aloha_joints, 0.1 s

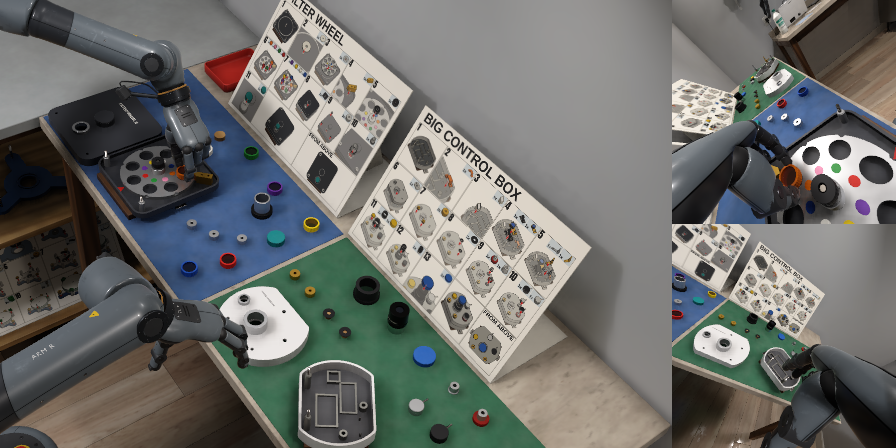R joints 72 121 -59 120 -77 60 -156, 465 -317 1073, 0 0 -100, 100 0 0, 96, tips 17 -13 122, 29 106 123, 6 107 125, -18 107 121. L joints 90 80 -95 96 135 -51 -56, 584 249 909, 0 0 -100, -31 95 0, 14, tips 17 -26 124, 25 -67 125, 6 -45 63, -14 -43 56. Torso joints 577. Base. Camera 291 -1117 2180, 30 64 -71, 93 -35 8
[1.572, 1.399, -1.657, 1.680, 2.362, -0.889, -0.974, 0.15, 0.017, -0.026, 0.124, 0.025, -0.067, 0.125, 0.006, -0.045, 0.063, -0.014, -0.043, 0.056, 1.263, 2.106, -1.029, 2.097, -1.351, 1.041, -2.721, 1.00, 0.017, -0.013, 0.122, 0.029, 0.106, 0.123, 0.006, 0.107, 0.125, -0.018, 0.107, 0.121, 0.577, 0.000, 0.000, 0.000]

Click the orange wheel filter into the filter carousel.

[1.569, 1.397, -1.657, 1.678, 2.361, -0.886, -0.974, 0.00, 0.020, -0.037, 0.121, 0.024, -0.056, 0.122, 0.006, -0.045, 0.063, -0.013, -0.043, 0.056, 1.263, 2.106, -1.029, 2.097, -1.350, 1.041, -2.721, 1.00, 0.017, -0.013, 0.122, 0.029, 0.106, 0.124, 0.006, 0.107, 0.125, -0.018, 0.107, 0.121, 0.577, 0.000, 0.000, 0.000]
